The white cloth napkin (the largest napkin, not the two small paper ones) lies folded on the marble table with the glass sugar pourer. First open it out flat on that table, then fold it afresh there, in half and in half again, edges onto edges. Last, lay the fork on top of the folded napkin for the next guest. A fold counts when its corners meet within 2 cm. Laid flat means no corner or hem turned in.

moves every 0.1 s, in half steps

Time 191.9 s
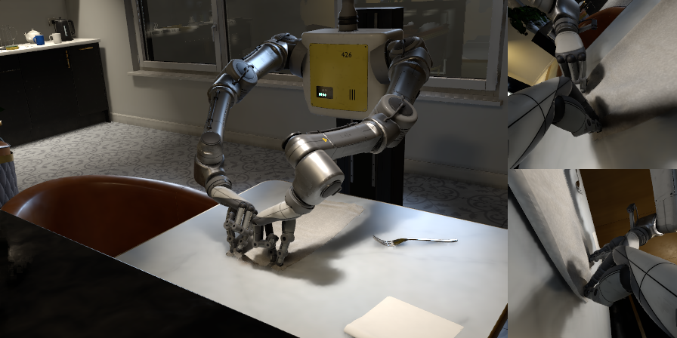C519 R482644526484575435583475451000t517543634i518559635m507549568r489547560e483567641 L503644511490599487583501444000t516463637i518447635m507453580r489457571e580585569

Rt501509497 Lt503477493i502514495m500500497r500500497
Rt501509497 Lt504470488i504522490m500500496
Rt501509497 Lt504468488i504523489m500500496r500500497
Rt501509497 Lt504468487m500500497r500500497
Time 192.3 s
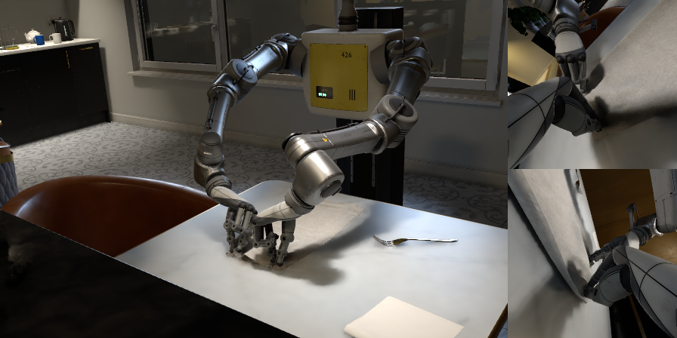C519 R482644526484575435583475451000t517543634i518559635m507549568r489547560e483567641 L503644511490599487583501444000t516462636i519448635m507453576r489456568e580585569

Rt501509497 Lt504468488i504522489m500500497r500500497
Rt501509497 Lt504468488m500500497r500500497
Rt501509497 L501510509t504468488m500500497r500499497
R500496504502500501500t501509497 L501506509t504468488m500500497r500499497
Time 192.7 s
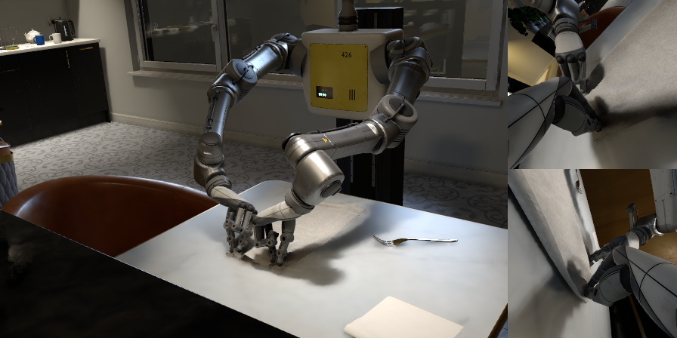C519 R482644526484575435583475451000t517543634i518559635m507549568r489547560e483567641 L503644511490599487583501444000t516462636i519448635m507453572r489456564e580585569

R500492504t501509497 L501500509t504468488m500500497r500499497
R500488504502500501500t501509497 L502492507t504468488m500499497r500499498
R502486507504500501500t501509497 L503484508t504468488r500499498
R505480508505502504500t501509497 L505474508t504469488m500499498r500499499
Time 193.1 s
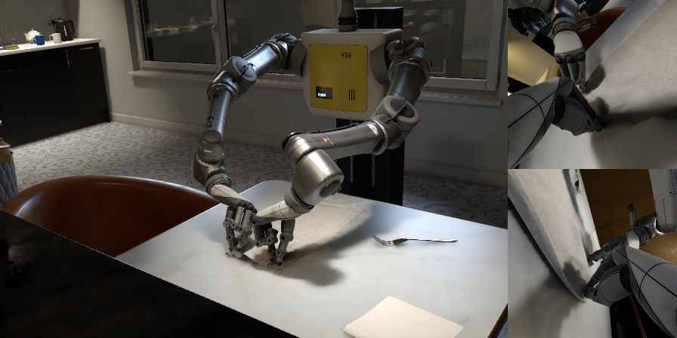C519 R481643526484576437583476450000t517543634i518559635m507549568r489547560e483564641 L502643511490599488583501444000t516462636i519448635m507452569r489455561e581585568

R508472512508502507500t501509497 L508468514t503476492i502515494m500499499r500499499
R509468514510502508500t501509497 L509464514t503481494i502510496m500499499
R509468514510502508500t501511497i502491497 L509470514t502481494i500511495
R506476511509502505500t501509497i501492497 L506478511t503480494
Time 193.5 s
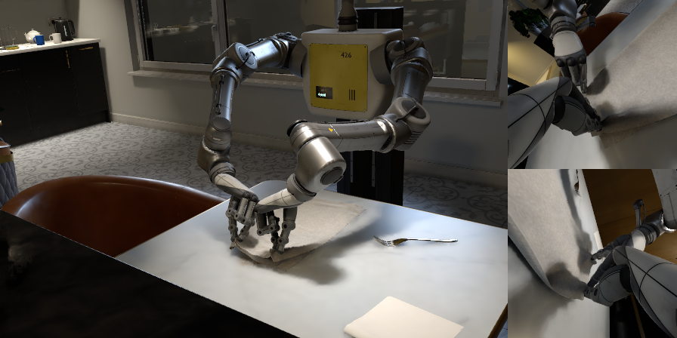C519 R483637528479578442584484448000t517543634i518559635m507549568r489547560e484554640 L504637513490599487583501444000t516462636i520448634m507451567r489454560e588586566

R503488508505502504500t501509497 L501486509t503479494i501511496
Rt501509497 Lt503478493i502512495
Rt501509497 Lt503480494i502512495
Rt501509497 Lt502482494i501512495
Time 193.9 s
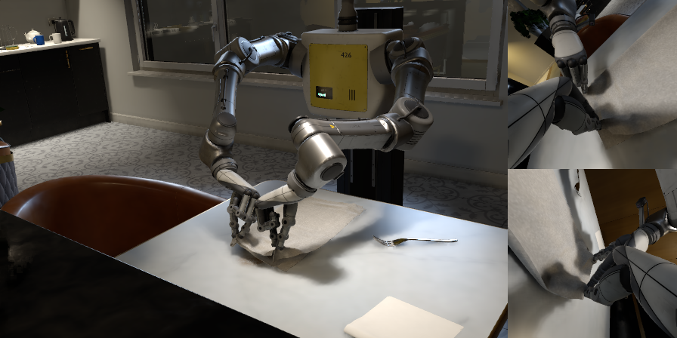C519 R483636528477579444583486447000t517543634i518559635m507549568r489547560e486551639 L504636514490599488583502444000t517460636i518446635m507451567r489454560e588586566

R500496504t501509497 Lt502482494
Rt501509497 Lt502482495
Rt501509497 Lt502482495
Rt501509497 Lt502482495
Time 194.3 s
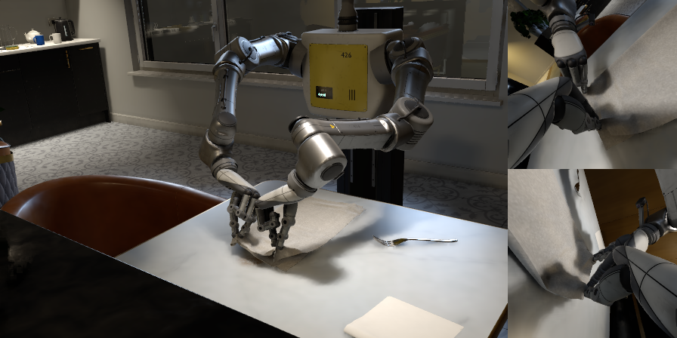C519 R483636528477579444584486447000t517543634i518559635m507549568r489547560e486551639 L504636514490599488583502444000t517459636i518445635m507451567r489454560e589586566

Rt501509497 Lt502483494
Rt501509497 Lt502483494
Rt501509497 Lt502483495
Rt501509497 Lt502483495
Rt501509497 Lt502483495
Rt501509497 Lt502483494
Rt501509497 Lt502483494
R500500504498500499500t501509497 L500500504t502483495
R499506502497500497500t501509497 L499504504t502483495
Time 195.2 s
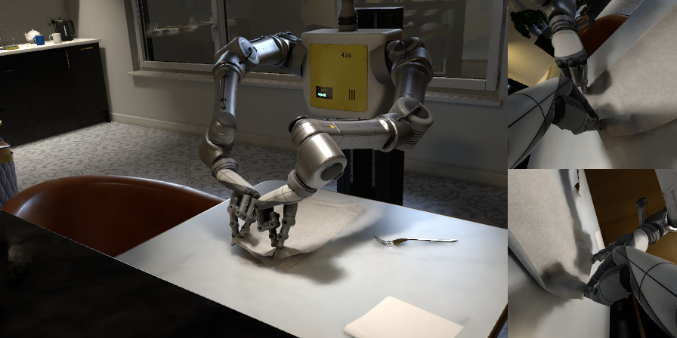C519 R484636528477579443584486447000t517543634i518559635m507549568r489547560e485551639 L504636514490599488583502444000t517459636i518445635m507451567r489454560e588586566

R496514499493498495500t501509497 L496512500t502483495
R493522495490498492500t501509497 L490522498t502483494
R491526496488498491500t501509497 L490528498t502483494
R493526497490498492500t501509497 L492526499t502483495
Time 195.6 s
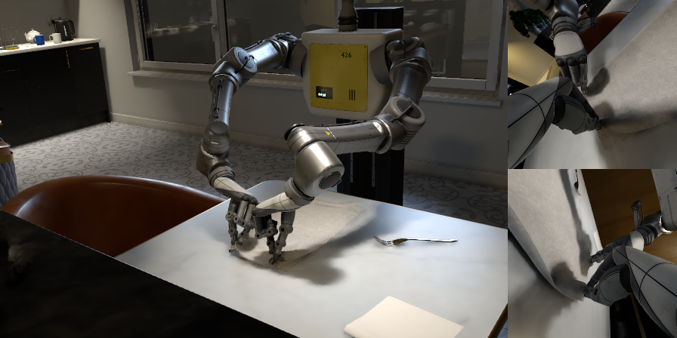C519 R482641527482577439583479449000t517543634i518559635m507549568r489547560e483560640 L502641513490599488582502444000t517459636i518445635m507451567r489454560e583586567

R496520500493498495500t501509497 L497520501t502483495
R499512502494498498500t501509497 L499512504t502483495
R500506504t501509497 L500508506t502483495
R500502504496500499500t501509497 Lt502483495
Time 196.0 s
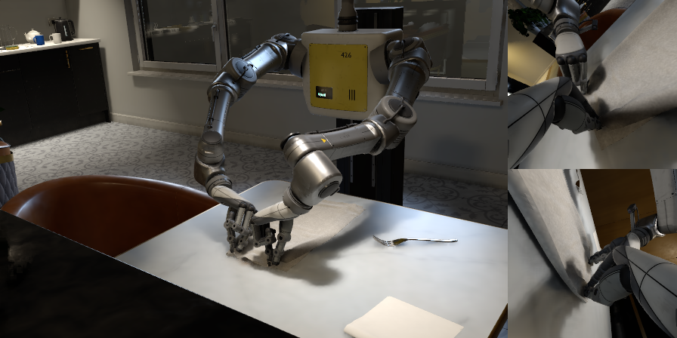C519 R482644526484575436583476450000t517543634i518559635m507549568r489547560e483566641 L501644512490599488582502444000t517459636i518445635m507451567r489454560e579585569

Rt501509497 Lt502482494
Rt501509497 Lt502480493i503516493
Rt501509497 L504500506t503478492i504519492
Rt501509497 Lt502478492i503518492m500500501
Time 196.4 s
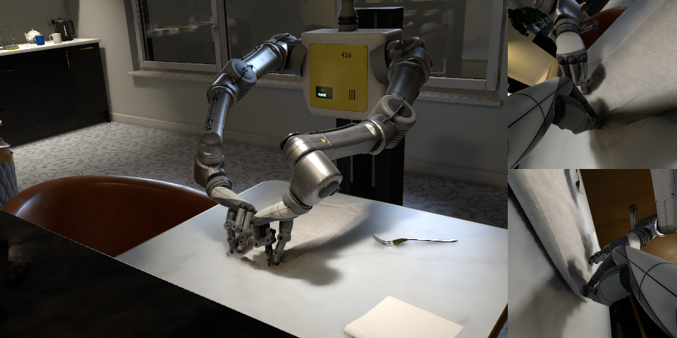C519 R482644526484575435583475451000t517543634i518559635m507549568r489547560e483567641 L502644512490599488583502444000t517458636i518445635m507451567r489454560e579585569

Rt501509497 L504500506t501491496i501506497m500501504r500501503
Rt501509497 L504500506t498511499i498483502m500502508r500501507
Rt501509497 L505500504t497521499i497474501m500500507r500502510
Rt501509497 L507498503t496523499m500502506r500502507
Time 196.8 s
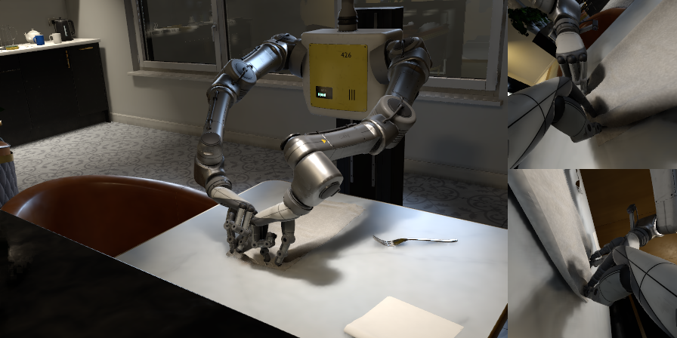C519 R482644526484575435583475451000t517543634i518559635m507549568r489547560e483567641 L502645511490599488583502444012t515469634i517430636m507452576r489456569e579585569

Rt501509497 L507498503t497520499i499483499m500501504r500501504
Rt501509497 L507498503t499507500i499490499m500501504
Rt501509497 L507498505t500500501m500499502
Rt501509497 L507496505t500496501
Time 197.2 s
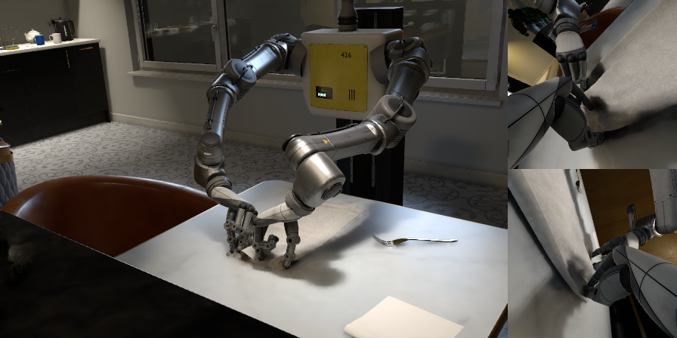C519 R482644526484575435583475451000t517543634i518559635m507549568r489547560e483567641 L503645511490599488583502444029t513480634i516416635m507453580r489456571e579585569

Rt501509497 L507498503i500503500
Rt501509497 L507498505t500497500i500504501
Rt501509497 L506498507i500504501
Rt501509497 L507498505501500498500
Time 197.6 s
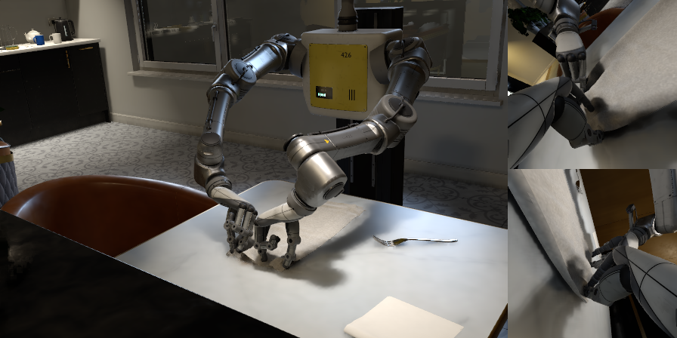C519 R482644526484575435583475451000t517543634i518559635m507549568r489547560e483567641 L504645510490599488582501443024t514477634i516420636m507453580r489456571e580585569

Rt501509497 L504494506502500494500
Rt501509497 L502488507503500493500
Rt501509497 L501482509t500501500e467470509
R500496506t501509497 L502480511t500501500e503496499
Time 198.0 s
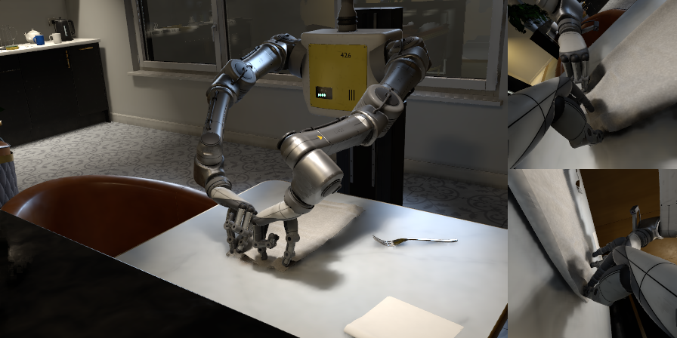C519 R482644526484575435583475451000t517543634i518559635m507549568r489547560e483567641 L504643510494599489582499443024t514477634i516420636m507453580r489456571e572578570

Rt501509497 L508488512
Rt501509497
Rt501509497 L503496510
Rt501509497
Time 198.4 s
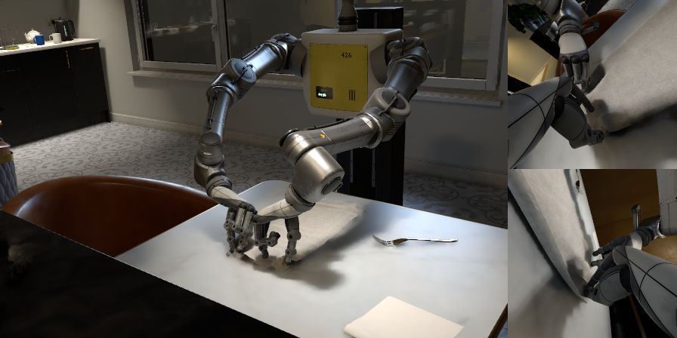C519 R482644526484575435583475451000t517543634i518559635m507549568r489547560e483567641 L504642510493599489582499443024t514477634i516420636m507453580r489456571e576580569

Rt501509497
Rt501509497
Rt501509497 L503498510
Rt501509497 L501500513
Rt501509497 L496504516
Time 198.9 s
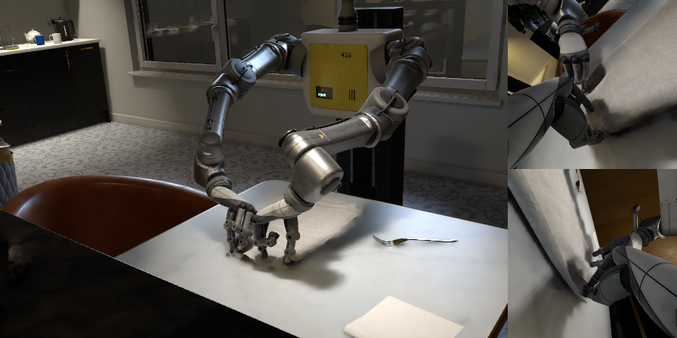C519 R482644526484575435583475451000t517543634i518559635m507549568r489547560e483567641 L503642510493599489582499443024t514477634i516420636m507453580r489456571e575580569

Rt501509497 L498506516
Rt501509497 L496502516
Rt501509497 L501500513
Rt501509497
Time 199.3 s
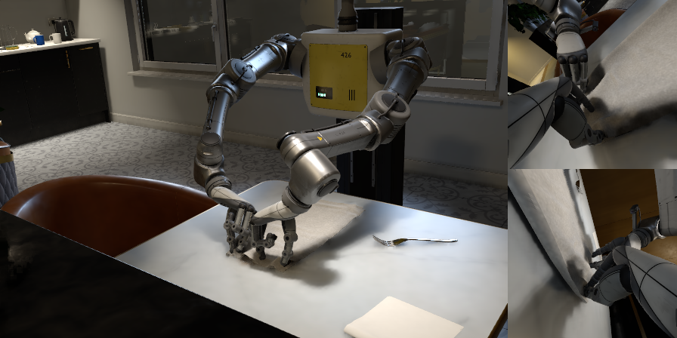C519 R482644526484575435583475451000t517543634i518559635m507549568r489547560e483567641 L502644512493599489582499443024t514477634i516420636m507453580r489456571e576582569

Rt501509497
Rt501509497
Rt501509497
Rt501509497
Rt501509497 Lt500499500i500502500
Rt501509497 L502504507t501495500i500506500
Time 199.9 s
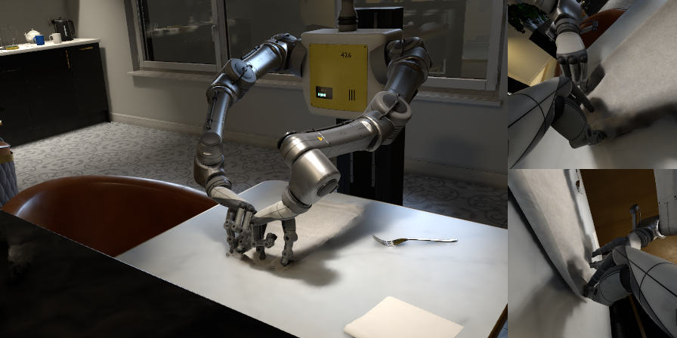C519 R482644526484575435583475451000t517543634i518559635m507549568r489547560e483567641 L502644512493599489582499443023t514477634i516422636m507453580r489456571e577583569

Rt501509497 L501512509i500507500
Rt501509497 L500512511t501495500i500507500
Rt501509497 L503514510t501495500i500506500
Rt501509497 L501516509t501495500i501506500
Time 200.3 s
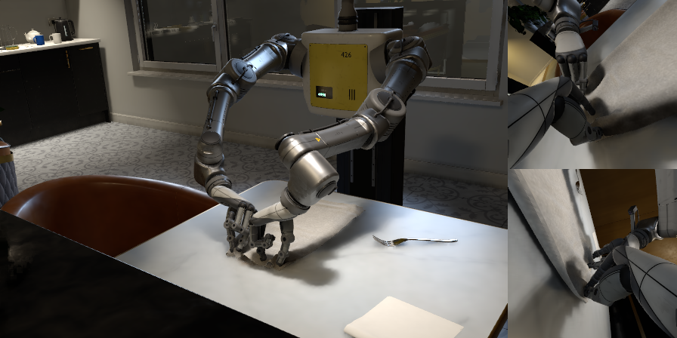C519 R482644526484574435583475451000t517543634i518559635m507549568r489547560e483567641 L501645513492599490582500443013t515470634i516429636m507453580r489456571e573581571

Rt501509497 L501516509t501495500i501507500
Rt501509497 L501516509t501495500i501506500
Rt501509497 L503516510t501494500i501507500
Rt501509497 L503516510t501494500i501507500
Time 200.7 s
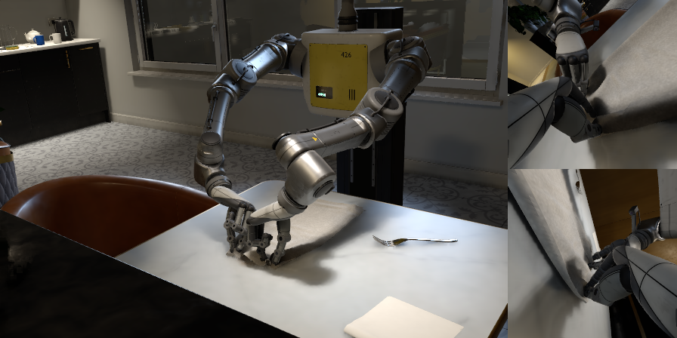C519 R482644526484575435583475451000t517543634i518559635m507549568r489547560e483567641 L500645513492599489582500443005t516466635i517435636m507453580r489456571e572581571

Rt501509497 L503516510t501494500i501507500
Rt501509497 L503516510t501494500i501507500
Rt501509497 L503514508t501494500i501507499
Rt501509497 L505514508t501494499i501508498
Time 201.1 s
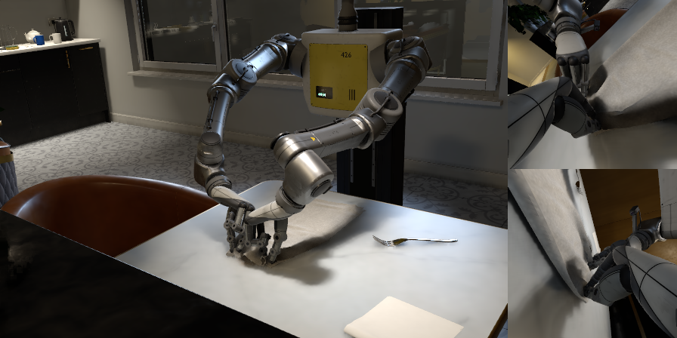C519 R482644526484574435583475451000t517543634i518559635m507549568r489547560e483567641 L499645514493599489582500443000t517460635i518442636m507453580r489456571e572581571

Rt501509497 Lt501493500
Rt501509497 L505512508t501495499
Rt501509497 Lt502486495i503514495m500500499r500500499
Rt501509497 Lt503475490i505526489m500500496r500500497
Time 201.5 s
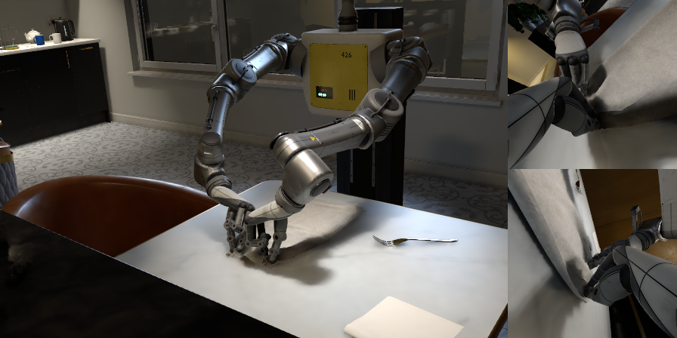C519 R482644526484574435583475451000t517543634i518559635m507549568r489547560e483567641 L499645514493599489582499443000t517459635i519443636m507453579r489456570e572581571

R501498503t501509497 Lt504468485i506531484
Rt501509497 Lt504468486m500500497r500500497
Rt501509497 Lt504468486m500500497r500500497
Rt501509497 Lt504468486m500500497r500500497
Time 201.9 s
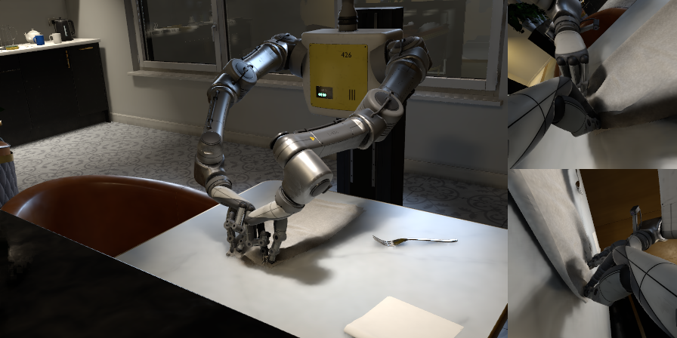C519 R482644526484575435583475451000t517543634i518559635m507549568r489547560e483567641 L499645514494599489582499443000t517458635i518444636m507453574r489456566e572582571

Rt501509497 L505510510t504469486m500500497r500499497
Rt501509497 Lt504468486m500500497r500499497
Rt501509497 Lt504469486m500500497r500499497
R500496504t501509497 L503508510t504469486m500500497r500499497
